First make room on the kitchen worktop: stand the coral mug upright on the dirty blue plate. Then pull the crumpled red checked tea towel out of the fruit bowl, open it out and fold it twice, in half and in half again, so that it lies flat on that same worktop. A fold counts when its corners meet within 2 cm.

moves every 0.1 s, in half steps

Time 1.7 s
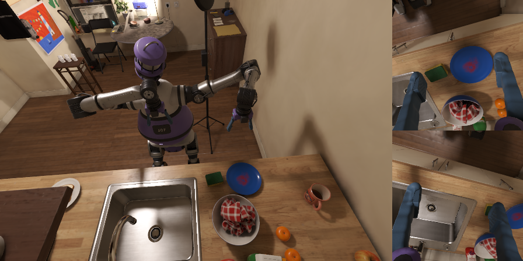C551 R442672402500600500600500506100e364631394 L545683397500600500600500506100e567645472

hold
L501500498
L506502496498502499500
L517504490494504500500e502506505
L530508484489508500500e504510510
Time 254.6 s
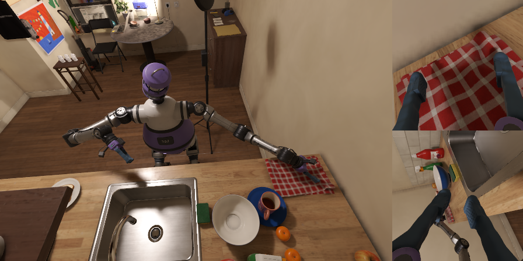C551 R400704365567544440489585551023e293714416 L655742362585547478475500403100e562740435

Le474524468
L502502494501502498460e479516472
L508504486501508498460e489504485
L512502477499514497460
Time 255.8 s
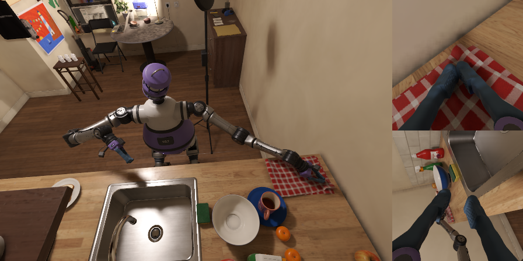C551 R400704365567544440489585551023e293714416 L661746350580542458453501412000e559738427

L502518486498502499500
L502516486
L503510482
L502502479
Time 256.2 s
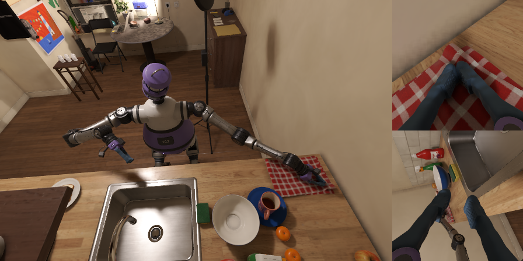C551 R400704365567544440489585551023e293714416 L661748346580542457452500412000e557735423

L500500478
L505498483
L503498482
L493490480e490426470
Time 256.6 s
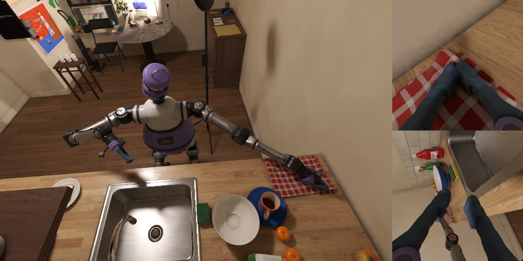C551 R400704365567544440489585551023e293714416 L662748342580542457452500412000e556724417

L487478484e493484486
Re501506498 L485470490e497540503
L486472497
L488476497
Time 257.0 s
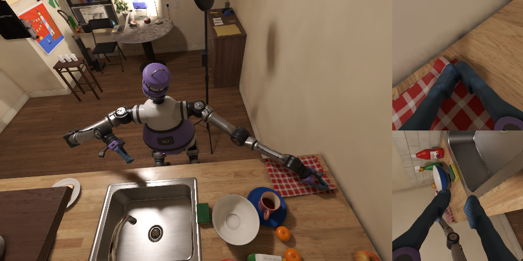C551 R400704365567544440489585551023e293715416 L658742339580542457452500412000e555726417

L492484499
hold
hold
hold
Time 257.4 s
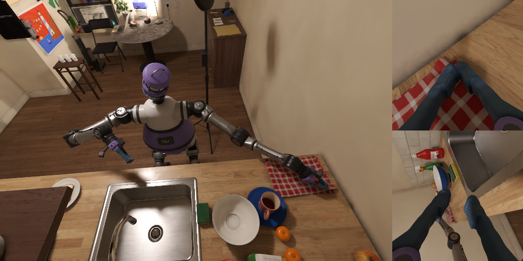C551 R400704365567544440489585551023e293715416 L658741339580542457452500412000e555727417

L504504517
L506508533
L507512537
L506510535
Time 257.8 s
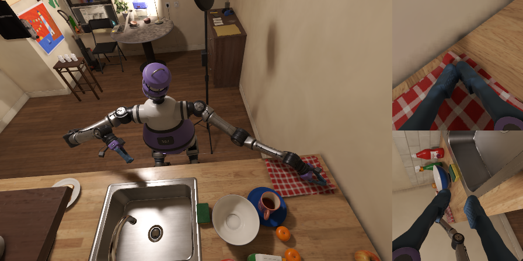C551 R400704365567544441489585551023e293715416 L659743346580542457452500412000e556735422

L505512530
L503516525
L501520518
L502522512
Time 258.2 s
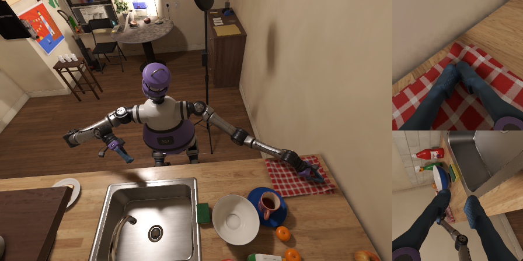C551 R400704365567544441489585551023e293715416 L659746351580542457452500412000e558741427

L503518503
L503514497e505496504
L502508490
L501502487
